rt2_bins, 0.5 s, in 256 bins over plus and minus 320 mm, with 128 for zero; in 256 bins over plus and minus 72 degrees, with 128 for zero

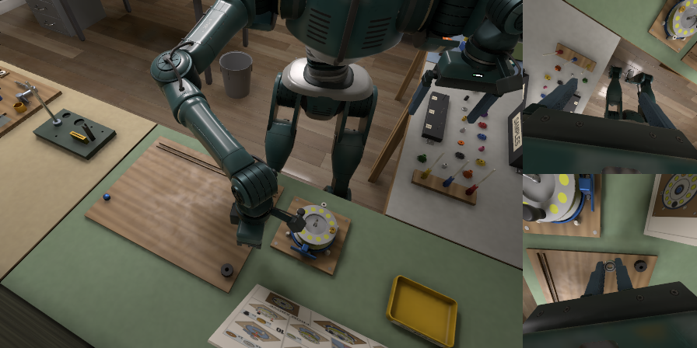R 547 -127 80, 0 0 -100, 100 3 0, 20. L 279 221 276, 0 0 -100, 0 -100 0, 110. Base. Camera 802 -73 681, -58 -10 -81, -19 98 2

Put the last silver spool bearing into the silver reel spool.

0 105 172 138 128 128 128 233 128 128 128 128 128 128 0 128 128 128
